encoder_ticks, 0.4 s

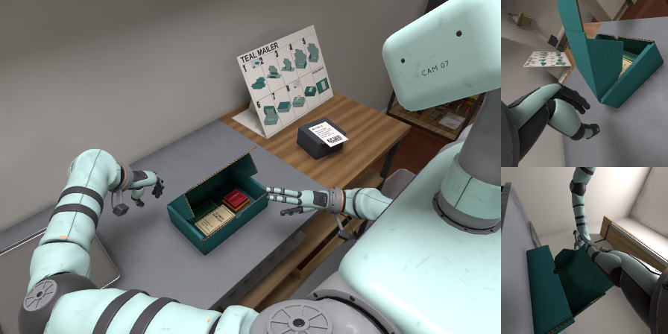R joints -19 23 -23 131 74 -17 -76, 345 -94 952, 79 32 -52, 23 63 74, 24, tips 51 84 65, 22 118 84, 3 124 91. L joints 69 47 -62 71 123 -67 -44, 580 143 970, 18 1 -98, -6 100 0, 30, tips 12 -18 104, 17 -60 105, 4 -60 105. Torso joints 304. Base. Camera 23 332 1575, 52 -51 -68, -70 -71 0
1829,2312,1787,3536,2885,1857,1178,24,51,84,65,22,118,84,3,124,91,2832,2579,1344,2855,3450,1283,1546,30,12,-18,104,17,-60,105,4,-60,105,304,0,0,2048

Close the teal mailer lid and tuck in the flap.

1827,2280,1803,3552,2860,1799,1245,24,47,87,63,22,120,82,3,129,85,2828,2563,1350,2833,3458,1283,1534,50,12,-6,104,17,-72,105,4,-73,105,304,0,0,2048
